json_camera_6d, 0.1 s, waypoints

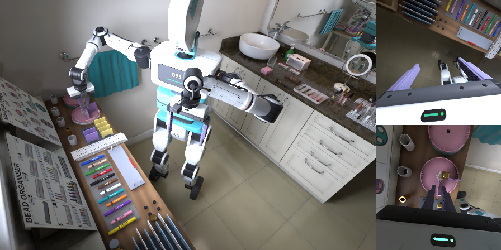R -619 -107 1274, -23 59 77, 77 -38 52, 20. L -10 43 844, -10 72 68, -91 -34 22, 128. Base. Camera 961, 10 -72 -68
{"right": {"position": [-0.619, -0.107, 1.274], "rotation": [-0.599, -0.713, 0.363, 0.766, -0.380, 0.519], "gripper": 0.020}, "left": {"position": [-0.010, 0.043, 0.844], "rotation": [-0.394, 0.600, -0.696, -0.913, -0.342, 0.222], "gripper": 0.128}, "base": [0.000, 0.000, 0.000]}

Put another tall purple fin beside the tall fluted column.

{"right": {"position": [-0.604, -0.115, 1.230], "rotation": [-0.790, -0.582, 0.195, 0.550, -0.529, 0.646], "gripper": 0.020}, "left": {"position": [-0.011, 0.043, 0.843], "rotation": [-0.394, 0.600, -0.696, -0.913, -0.342, 0.223], "gripper": 0.128}, "base": [0.000, 0.000, 0.000]}
